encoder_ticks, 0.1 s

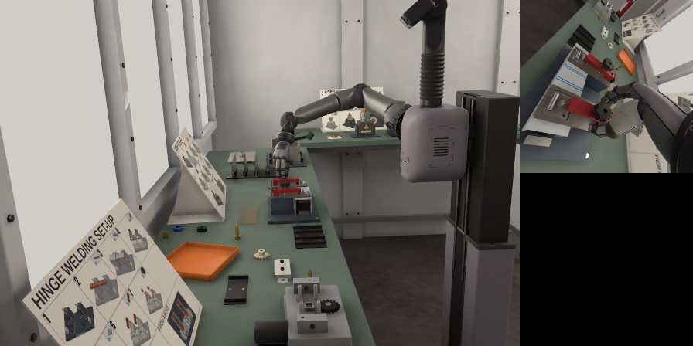R joints 133 66 34 95 -41 -53 -63, 481 -252 964, -1 -1 -100, 39 92 -1, 41, tips 12 13 104, 19 66 105, 5 66 105, -8 34 55. Torso joints 771. Base. Camera 508 1406 1403, 4 -97 -25, -100 -2 -5
3565,2802,2439,3134,1576,1444,1328,41,12,13,104,19,66,105,5,66,105,-8,34,55,771,0,0,2048

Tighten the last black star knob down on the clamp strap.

3420,2692,2544,2954,1694,1198,952,39,12,14,104,19,64,105,5,65,105,-8,34,55,771,0,0,2048
